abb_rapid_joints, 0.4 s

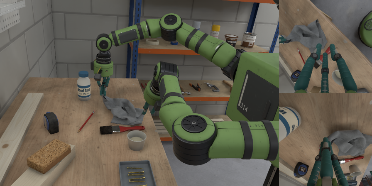R joints -61 133 32 62 126 -70 72, 541 -452 69, 1 0 -100, -96 -30 0, 4. L joints 79 -10 -81 89 -109 70 -15, 370 -258 90, 7 -51 -86, -91 32 -27, 26. Torso joints 713. Camera 558 530 538, -17 -89 -43, -99 15 7
T_ROB_R: MoveAbsJ [-60.9,133.2,31.8,62.3,125.8,-70.0,71.7], vmax, fine, tool0;
T_ROB_R: g_MoveTo 4.1;
T_ROB_L: MoveAbsJ [79.1,-9.6,-81.0,89.2,-109.3,70.4,-15.5], vmax, fine, tool0;
T_ROB_L: g_MoveTo 25.9;
Set_torso [713.1];

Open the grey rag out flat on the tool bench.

T_ROB_R: MoveAbsJ [-60.9,133.2,31.8,62.3,125.8,-70.1,71.7], vmax, fine, tool0;
T_ROB_R: g_MoveTo 6.4;
T_ROB_L: MoveAbsJ [74.5,-20.1,-83.2,64.0,-109.0,61.3,-29.0], vmax, fine, tool0;
